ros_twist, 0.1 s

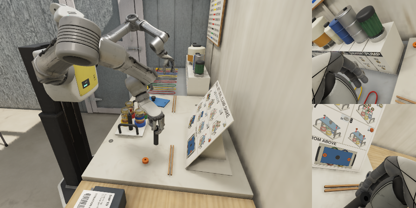R 554 -241 123, 0 0 -100, 78 -62 0, 15, tips 15 31 134, 26 63 136, 7 62 135, -11 44 67. L 569 378 217, 0 0 -100, -64 -77 0, 61, tips 12 -12 134, 25 -89 136, 6 -89 135, -11 -43 71. Base. Camera 650 -870 583, -13 88 -46, 99 13 -2

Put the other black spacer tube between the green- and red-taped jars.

right_twist: {linear: {x: -0.089, y: 0.182, z: 0.120}, angular: {x: -0.01, y: -0.02, z: 0.35}}
right_gripper: {position: 0.000}
right_thumb: {thumb_x: 0.000, thumb_y: 0.010, thumb_z: -0.009}
right_index: {index_x: -0.002, index_y: -0.012, index_z: 0.000}
right_middle: {middle_x: 0.000, middle_y: 0.000, middle_z: 0.000}
right_ring: {ring_x: 0.000, ring_y: 0.001, ring_z: -0.018}
left_twist: {linear: {x: 0.000, y: 0.000, z: 0.000}, angular: {x: 0.00, y: 0.00, z: 0.00}}
left_gripper: {position: 0.061}
left_thumb: {thumb_x: 0.000, thumb_y: 0.000, thumb_z: 0.000}
left_index: {index_x: 0.000, index_y: 0.000, index_z: 0.000}
left_middle: {middle_x: 0.000, middle_y: 0.000, middle_z: 0.000}
left_ring: {ring_x: 0.000, ring_y: 0.000, ring_z: 0.000}
cmd_vel: {linear: {x: 0.000, y: 0.000}, angular: {z: 0.00}}
